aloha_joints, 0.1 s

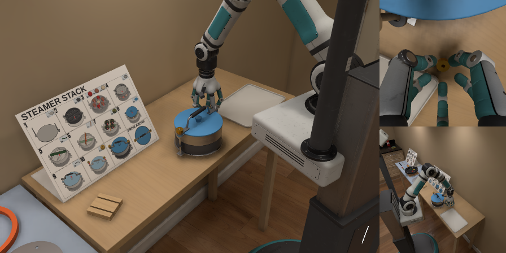R joints -14 37 112 0 31 23, 531 115 921, -1 0 -100, 99 -17 -1, 42, tips 0 -29 146, 27 -9 146, 17 24 146, -17 23 146, -28 -9 146. Torso joints 774. Base. Camera -522 874 1763, 68 -44 -58, -55 -83 -2
[-0.236, 0.642, 1.957, 0.005, 0.548, 0.406, 0.26, 0.000, -0.029, 0.146, 0.027, -0.009, 0.146, 0.017, 0.024, 0.146, -0.017, 0.023, 0.146, -0.028, -0.009, 0.146, 0.774, 0.000, 0.000, 0.000]

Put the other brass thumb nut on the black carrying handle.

[-0.238, 0.658, 1.955, 0.004, 0.533, 0.410, 0.26, 0.000, -0.028, 0.146, 0.027, -0.009, 0.146, 0.017, 0.024, 0.146, -0.017, 0.023, 0.146, -0.028, -0.009, 0.147, 0.774, 0.000, 0.000, 0.000]
